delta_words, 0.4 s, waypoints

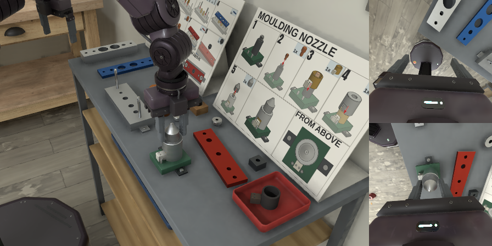R -23 523 653, 0 100 0, 90 0 44, 44. L -397 482 1103, 0 100 0, 85 0 -53, 110. Base. Camera 611, 1 60 80, 100 -1 0

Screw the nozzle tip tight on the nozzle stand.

R right 0 tipaway 0 close 6 L right 0 tipaway 0 B500500500
